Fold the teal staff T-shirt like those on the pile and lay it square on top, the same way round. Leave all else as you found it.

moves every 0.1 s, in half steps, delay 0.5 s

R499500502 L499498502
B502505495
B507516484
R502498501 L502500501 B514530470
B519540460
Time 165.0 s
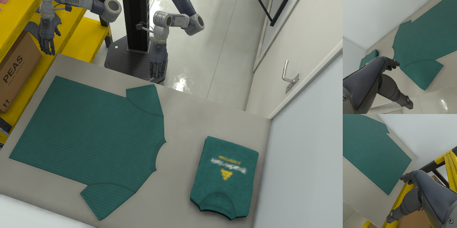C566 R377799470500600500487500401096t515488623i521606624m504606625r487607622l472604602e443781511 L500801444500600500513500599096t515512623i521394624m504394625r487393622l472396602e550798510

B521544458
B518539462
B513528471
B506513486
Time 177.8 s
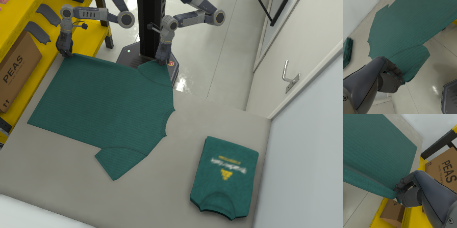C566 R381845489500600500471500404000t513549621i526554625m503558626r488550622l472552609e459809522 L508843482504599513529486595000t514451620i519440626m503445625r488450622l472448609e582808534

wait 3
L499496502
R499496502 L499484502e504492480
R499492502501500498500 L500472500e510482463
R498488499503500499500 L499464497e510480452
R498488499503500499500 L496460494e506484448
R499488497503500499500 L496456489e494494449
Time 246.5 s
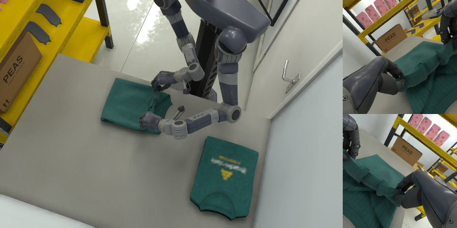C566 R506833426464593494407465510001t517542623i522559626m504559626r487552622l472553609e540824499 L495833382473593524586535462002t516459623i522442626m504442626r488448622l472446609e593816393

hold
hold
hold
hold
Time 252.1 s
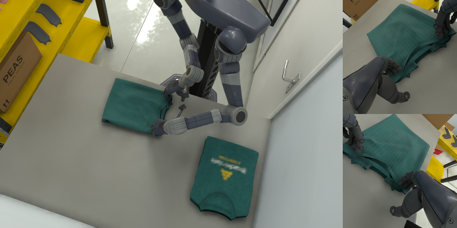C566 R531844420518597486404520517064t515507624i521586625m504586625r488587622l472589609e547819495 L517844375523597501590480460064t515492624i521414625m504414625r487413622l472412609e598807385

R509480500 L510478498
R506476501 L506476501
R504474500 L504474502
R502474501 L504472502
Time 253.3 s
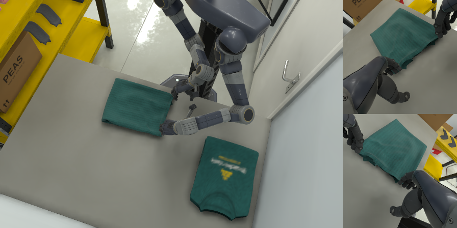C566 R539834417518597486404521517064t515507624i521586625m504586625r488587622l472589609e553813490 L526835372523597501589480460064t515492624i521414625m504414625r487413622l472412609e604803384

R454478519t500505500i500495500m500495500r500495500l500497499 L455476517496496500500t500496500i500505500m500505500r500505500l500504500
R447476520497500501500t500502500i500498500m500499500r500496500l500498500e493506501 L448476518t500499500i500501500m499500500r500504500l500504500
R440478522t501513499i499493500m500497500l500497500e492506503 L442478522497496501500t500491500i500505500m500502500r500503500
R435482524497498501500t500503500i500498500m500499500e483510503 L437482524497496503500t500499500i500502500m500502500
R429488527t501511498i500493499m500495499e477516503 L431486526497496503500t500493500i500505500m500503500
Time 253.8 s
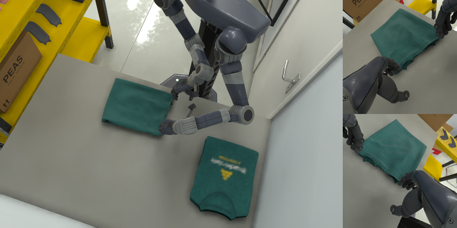C566 R536833418519597486404521517053t515513624i521581625m504582625r488582622l472582610e551814491 L523833373523597501590480461053t515487624i521418625m504418625r487418622l472416610e601802382

R423492529497500501500t499495500i500503500m500499500e475518502 L424490528495494502500t500503500i500499500
R416492531497500501500t499494501 L419490530495494502500i500499500
R414492532497498501500 L416492531495496502500e430478486
R413494533497498501500 L414494532495496502500e425476491
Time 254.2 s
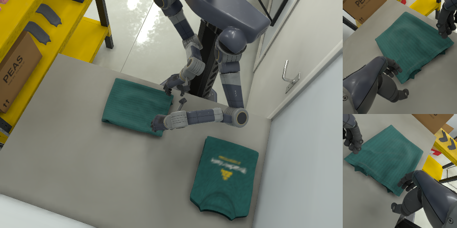C566 R522828423519597484404521516040t516522624i521575625m504578625r488578622l472580610e549816491 L510828377522597499591479464044t515481624i521423626m504421625r487422622l472420610e592799377

R411494533495500502500 L411494533495494502500e422478498
R409496532 L411494533497494503500e419478505
R408496534497500501500 L411494533497496503500e421476511
R411498533497498501500e489496480 L414496532494496504500
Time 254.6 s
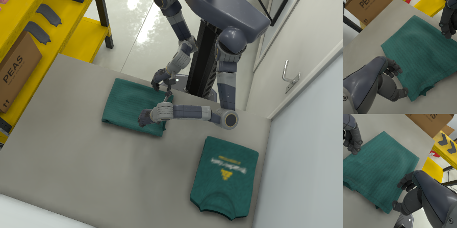C566 R507827428519597483403521515044t515518624i521577625m504577625r488578622l472580610e542820491 L494827382522598497592479468045t515483624i521423626m504423625r487422622l472420610e577795374

R414500532497498503500e492492474 L416500532494494504500
R419504530495500502500 L419504530495494502500
R422508529 L424508528497496503500
R426512528497500501500 L427510527497496503500
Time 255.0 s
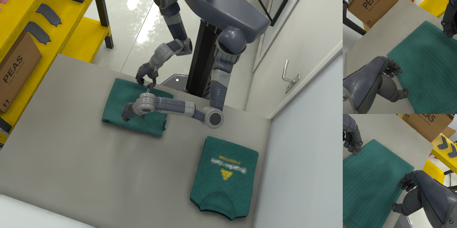C566 R484826435518596480403521513046t514516624i521577625m504577625r488578622l472580610e536822489 L472826390521598495594478472046t515484624i521423626m504423625r487422622l472420610e559790374

R431514526 L432514525495496502500
R439516523497500501500 L440514522495496502500
R445516519 L447514520497496503500
R452512518497498503500 L455512517
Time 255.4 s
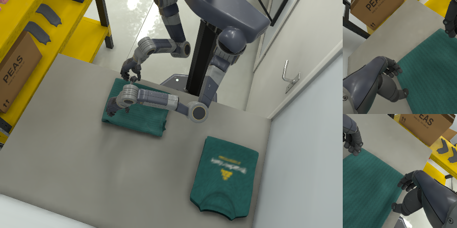C566 R465827441518596478403521512046t514516624i521577625m504577625r488578622l472580610e532821484 L454827396520598492595479477046t515484624i521423626m504423625r487422622l472420610e542785380

R460510515 L463512514497498503500
R478506510 L479506508
L494500504
R503498499
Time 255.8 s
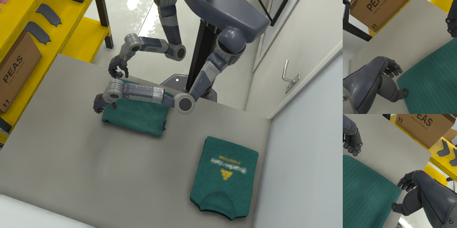C566 R452830446518595476403522511046t514516624i521577625m504577625r488578622l472580610e525822481 L441830400520597490596478480046t515484624i521423626m504423625r487422622l472420610e530782388

hold
hold
hold
L503500499
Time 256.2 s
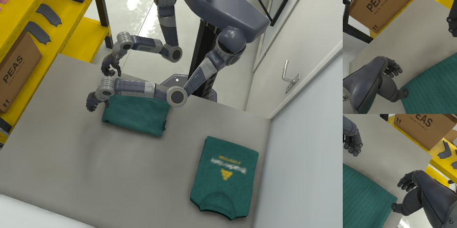C566 R445832448518595475403521510046t514516624i521577625m504577625r488578622l472580610e523822480 L434832402519598489596479481046t515484624i521423626m504423625r487422622l472420610e525781393

R503498499
hold
hold
hold
R503504497t501503500i500499500r500498500l500498500 L506502496t500498500i500502500r500502500l500502500
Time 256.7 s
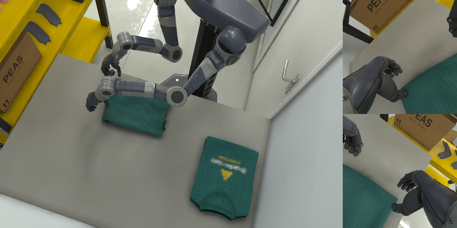C566 R445832448518595475403521510046t514516624i521577625m504577625r488578622l472580610e523822480 L434832402519598489596479481046t515484624i521423626m504423625r487422622l472420610e526781393

R505510494t501508499i500497500m500499500 L510508493t500493500i500504500m500502500
R506512492t501503500i500499500 L513512490500498500500t500498500i500502500m500501500e509502491
R506514492t500499500i500499500 L513514490t500501500i500499500m500501500
R506516492 L511514490i500499500
R505518494e508500506 L510518491i500499500
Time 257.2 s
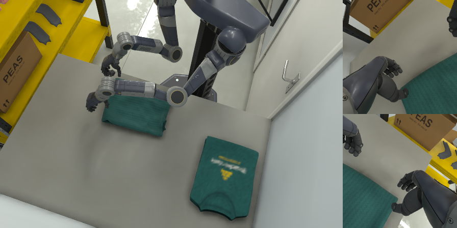C566 R445832447518595475403521510046t515517624i521577625m504577625r488578622l472580609e523822481 L434832402519598489596479481046t515484624i521423626m504423625r487422622l472420610e526781392

R504520495 L507518494500498500500
R503522497t500499500 L505520498
R502522501 L504524502
R501522503 L502524501500498500500
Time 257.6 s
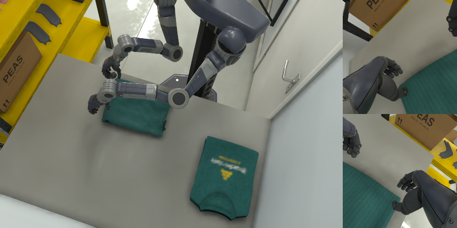C566 R446835445518595475403521510041t515520624i521576625m504576625r488576622l472578609e524823483 L436835399519598489596479482042t515481624i521425626m504424625r487424622l472422610e528783390

R501522503 L502522501
R502522501 L502522501
R502520501 L501522503
R502518501 L501520503
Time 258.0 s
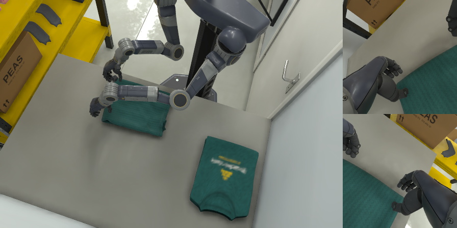C566 R447840444518595476403521510043t515518624i521576625m504576625r488576622l472578609e525824486 L437839398519598490596479483043t515482624i521424626m504424625r487424622l472422610e530785391

R502516501 L502516501500498500500
R502512501 L502514501
R501506503 L502508501
hold
